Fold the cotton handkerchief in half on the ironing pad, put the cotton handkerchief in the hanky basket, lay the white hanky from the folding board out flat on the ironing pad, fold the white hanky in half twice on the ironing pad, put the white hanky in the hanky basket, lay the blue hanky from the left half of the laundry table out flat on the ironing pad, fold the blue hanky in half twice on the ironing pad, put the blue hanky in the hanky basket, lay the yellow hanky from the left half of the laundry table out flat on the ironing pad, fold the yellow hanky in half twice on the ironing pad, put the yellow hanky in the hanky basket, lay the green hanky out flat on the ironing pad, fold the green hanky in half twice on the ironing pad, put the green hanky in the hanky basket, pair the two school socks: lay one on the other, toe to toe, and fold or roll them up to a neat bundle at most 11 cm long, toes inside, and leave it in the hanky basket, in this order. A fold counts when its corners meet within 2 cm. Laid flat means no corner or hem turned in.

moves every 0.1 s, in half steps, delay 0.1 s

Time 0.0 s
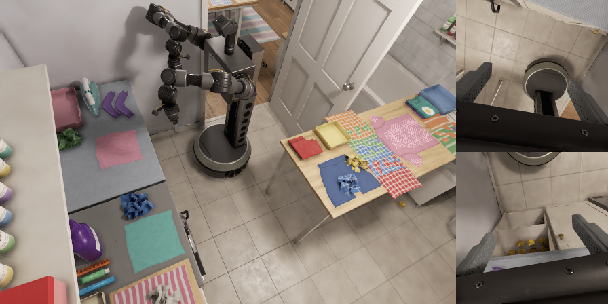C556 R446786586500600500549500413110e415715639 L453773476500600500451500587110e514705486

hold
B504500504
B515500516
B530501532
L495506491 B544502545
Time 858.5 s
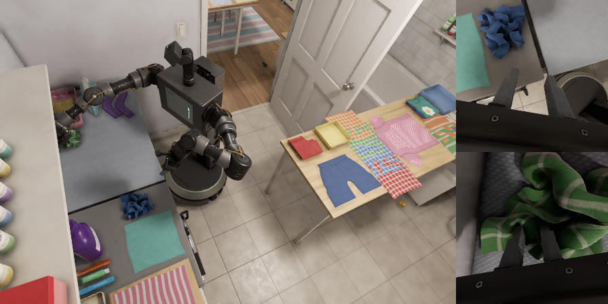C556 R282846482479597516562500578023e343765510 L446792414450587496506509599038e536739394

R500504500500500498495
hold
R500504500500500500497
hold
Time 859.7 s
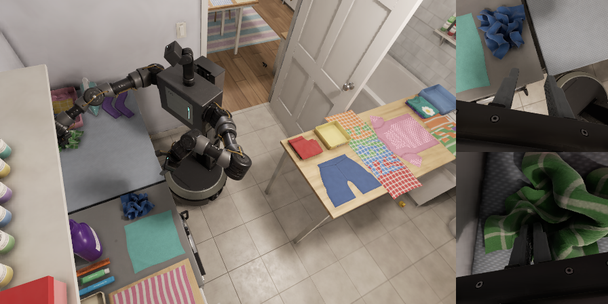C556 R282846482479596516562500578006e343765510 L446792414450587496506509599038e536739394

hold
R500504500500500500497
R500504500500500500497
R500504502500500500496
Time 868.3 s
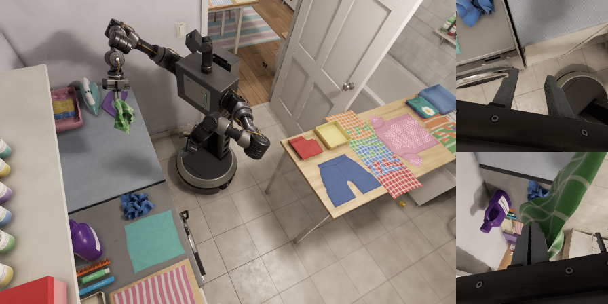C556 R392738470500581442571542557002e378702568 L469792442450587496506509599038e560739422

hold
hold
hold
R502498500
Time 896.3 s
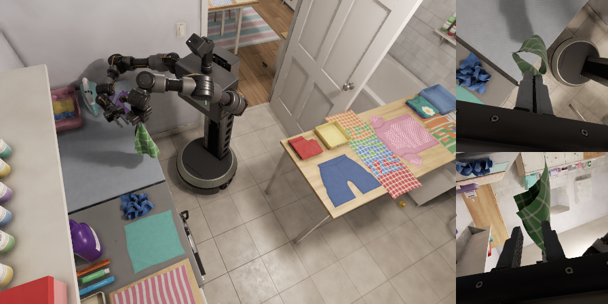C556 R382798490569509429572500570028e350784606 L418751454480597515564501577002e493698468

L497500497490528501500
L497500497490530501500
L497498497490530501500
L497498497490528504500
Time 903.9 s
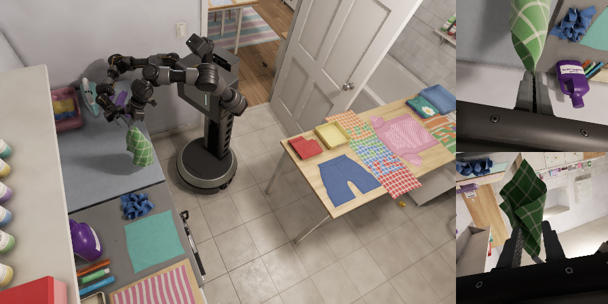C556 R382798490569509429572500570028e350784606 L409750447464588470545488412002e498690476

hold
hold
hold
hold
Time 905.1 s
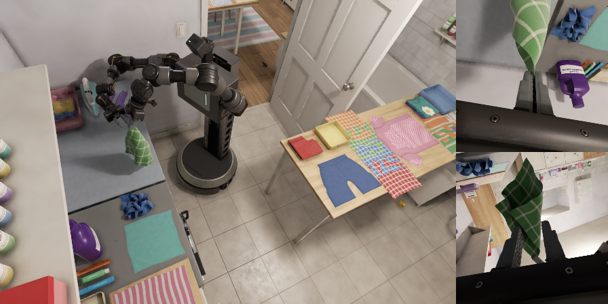C556 R382798490569509429572500570028e350784606 L409750447464588470545488412002e498690476

hold
hold
hold
hold
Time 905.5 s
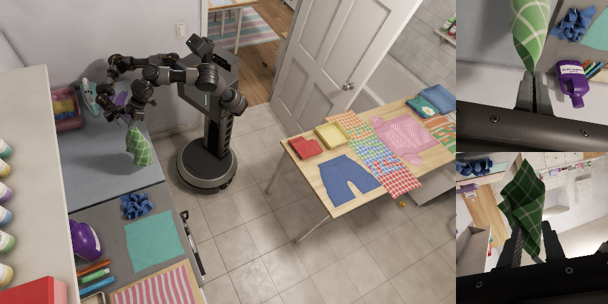C556 R382798490569509429572500570028e350784606 L409750447464588470545488412002e498690476

hold
hold
R500498497
R501496487500494500500
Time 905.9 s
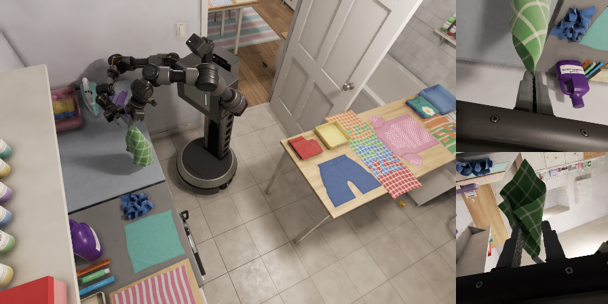C556 R382798490569509429572500570028e350784606 L409750447464588470545488412002e498690476

R504494473500490503500
R505492458503484506500
R505488449504480507500
R505486443504478507500
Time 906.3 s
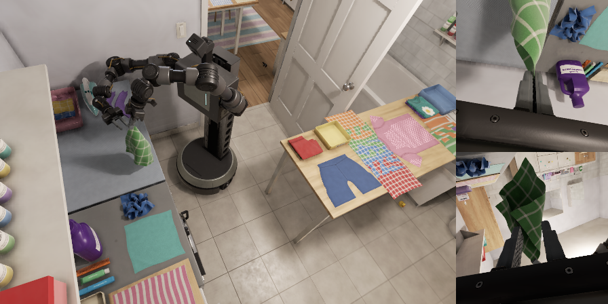C556 R383796482576512437564501577028e349782593 L409750447464588470545488412002e498690476

R505488443504478507500
R505486443504478507500
R505486443504478507500
R512492445504478507500
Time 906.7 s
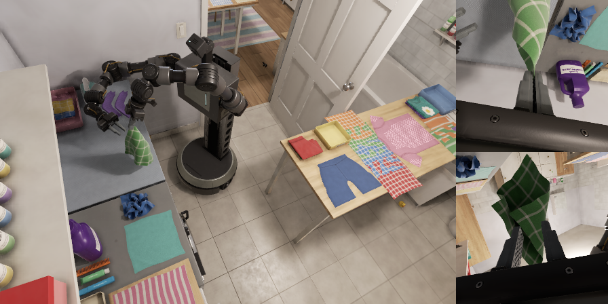C556 R384794471585517450551501586028e351773572 L409750447464588470545488412002e498690476

R518496448504478507500
R528500457504480507500
R532502467504484507494
R530506479503488506500
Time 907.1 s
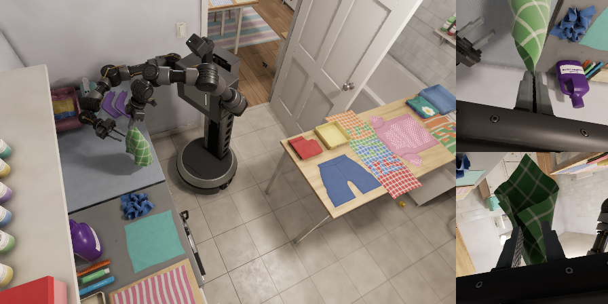C556 R388794462590522462539500592028e355767557 L409750447464588470545488412002e498690476

R520504486501492504500
R510502493
R503500497500498500500
R500500500
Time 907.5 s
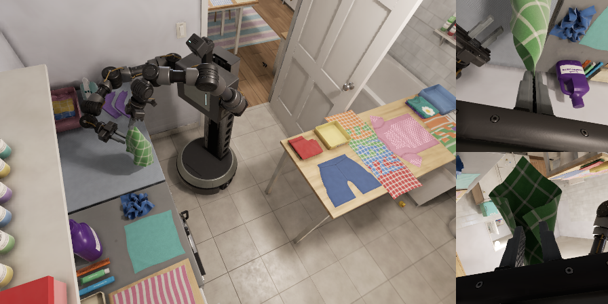C556 R391794460591525467534500594022e359765550 L409750447464588470545488411002e498690476

hold
hold
hold
hold
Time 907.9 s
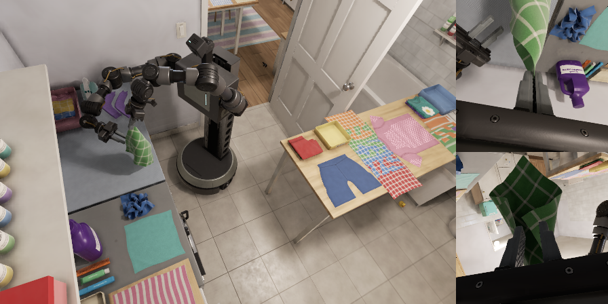C556 R391794460591524467534500594022e359765549 L409750447464588470545488411002e498690476

hold
hold
hold
hold
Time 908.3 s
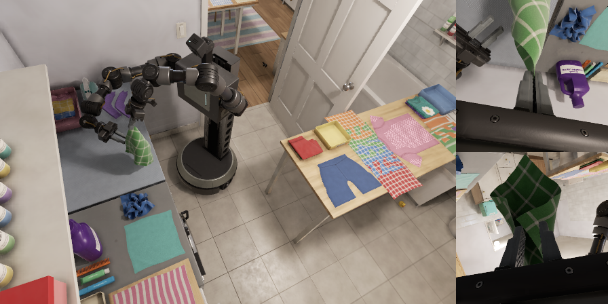C556 R391794460591524467534500594022e359765549 L409750447464588470545488412002e498690476

hold
hold
hold
hold
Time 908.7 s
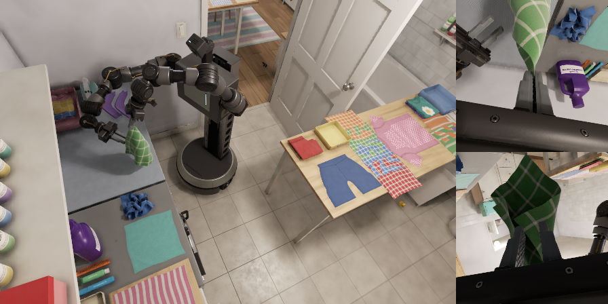C556 R391794460591524467534500594022e359765549 L409750447464588470545488412002e498690476

hold
hold
hold
hold
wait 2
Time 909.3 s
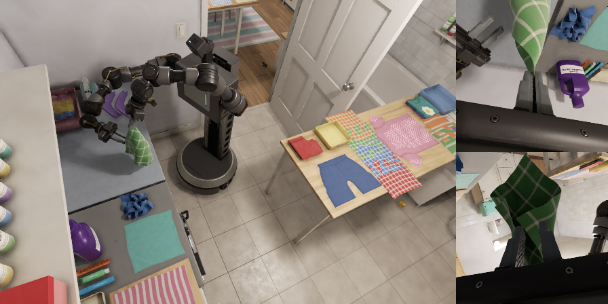C556 R391794460591524467534500594022e359765549 L409750447464588470545488412002e498690476

hold
hold
hold
hold
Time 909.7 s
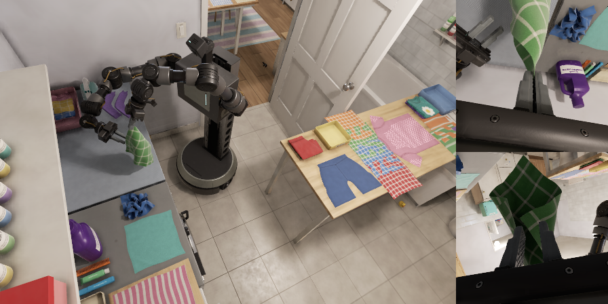C556 R391794460591524467534500594022e359765549 L409750447464588470545488411002e498690476

hold
hold
hold
hold
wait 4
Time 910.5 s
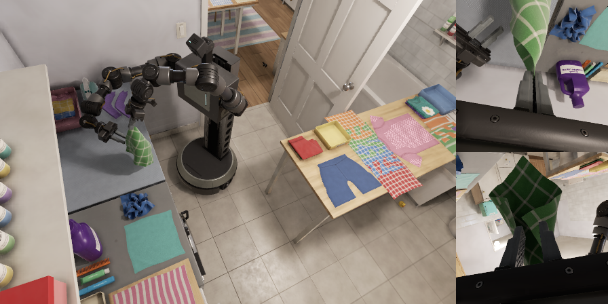C556 R391794460591524467534500594022e359765549 L409750447464588470545488412002e498690476

hold
hold
hold
hold
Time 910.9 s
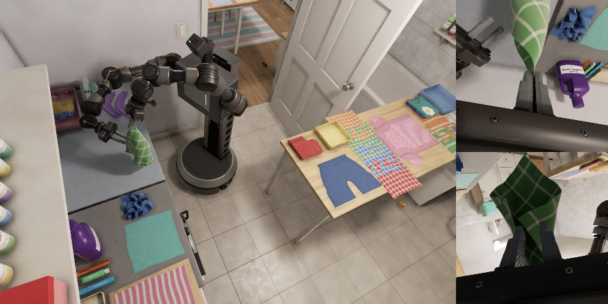C556 R391794460591524467534500594022e359765549 L409750447464588470545488412002e498690476

hold
hold
hold
hold
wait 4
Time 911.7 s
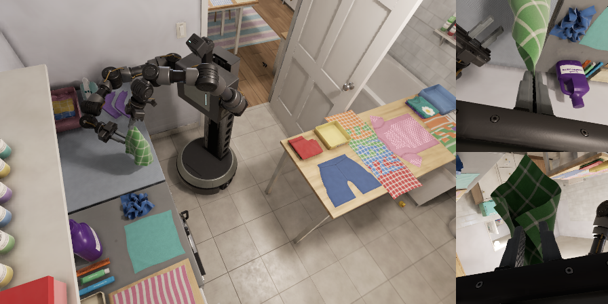C556 R391794460591524467534500594022e359765549 L409750447464588470545488412002e498690476

hold
hold
hold
hold
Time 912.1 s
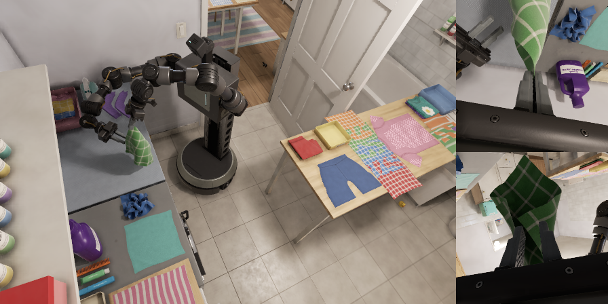C556 R391794460591524467534500594022e359765549 L409750447464588470545488412002e498690476

hold
hold
hold
hold
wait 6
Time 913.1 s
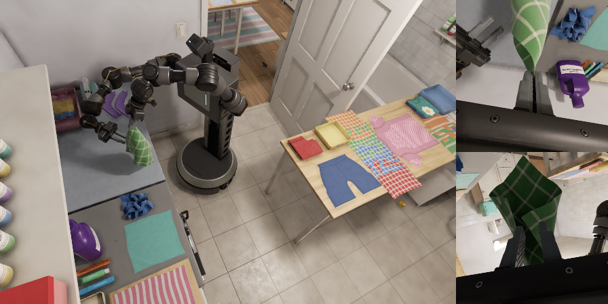C556 R391794460591524467534500594022e359765549 L409750447464588470545488412002e498690476

hold
hold
hold
hold
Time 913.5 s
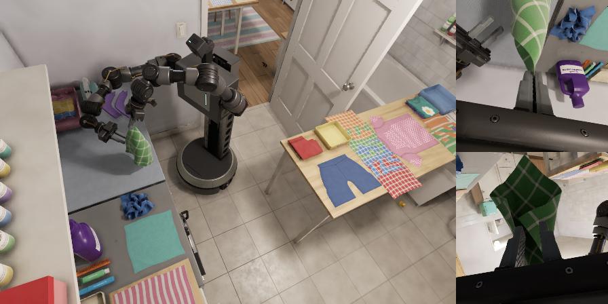C556 R391794460591524467534500594022e359765549 L409750447464588470545488411002e498690476

hold
hold
hold
hold
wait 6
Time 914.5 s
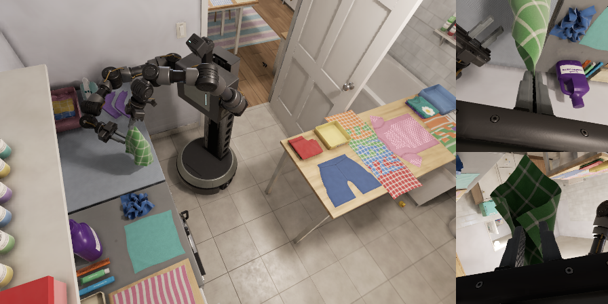C556 R391794460591524467534500594022e359765549 L409750447464588470545488412002e498690476

hold
hold
hold
hold
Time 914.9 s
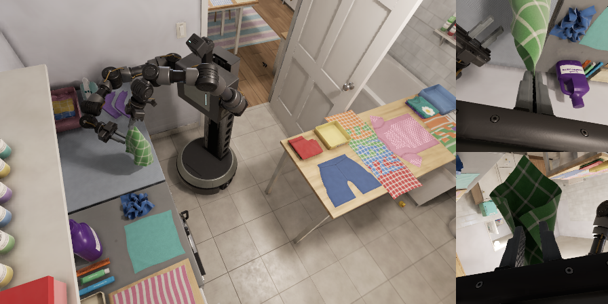C556 R391794460591524467534500594022e359765549 L409750447464588470545488412002e498690476

hold
hold
hold
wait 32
R501502499496498501500
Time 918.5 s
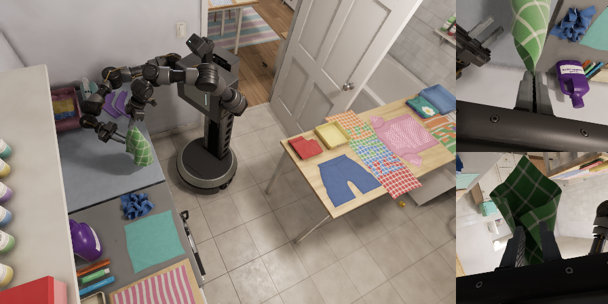C556 R391794460591524467534500594022e359765549 L409750447464588470545488412002e498690476

R504502496490498504500
R507504493484496504500
R508504491480496506500
R508506491479494507500
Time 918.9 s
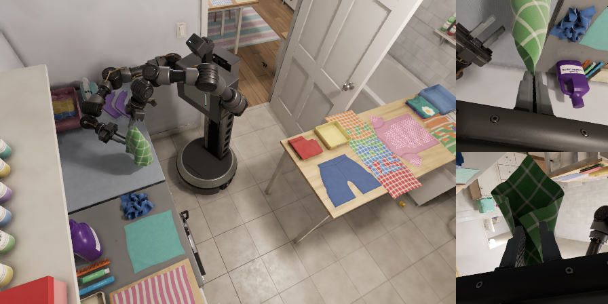C556 R392795458591524467531511594022e360765549 L409750447464588470545488412002e498690476

R508504491479494507500
R513506490483496506500
R518506490490498504500
R521506493
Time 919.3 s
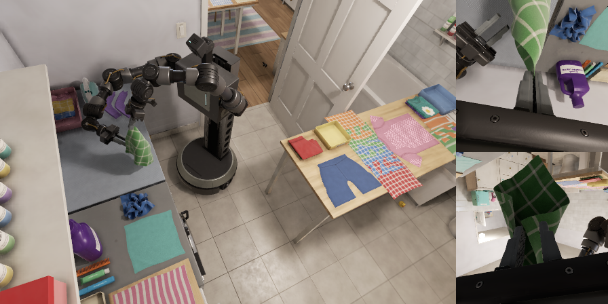C556 R394796457591524467528522593022e360766548 L409750447464588470545488412002e498690476

R521506493500498503500
R521506493503494506500
R521506493506490508500
R520506494507488513500
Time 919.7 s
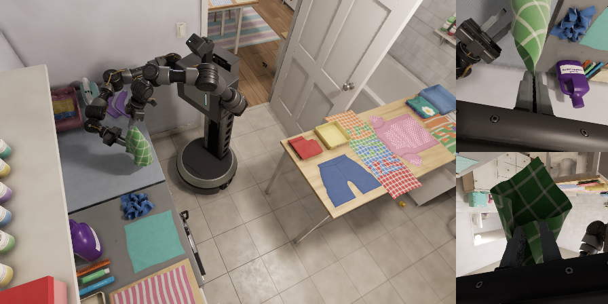C556 R398798455592527470524523594022e362766545 L408750447464588470545488412002e498690476

R516506496507488513500
R514504497504490510500
R510504499503494506500
hold
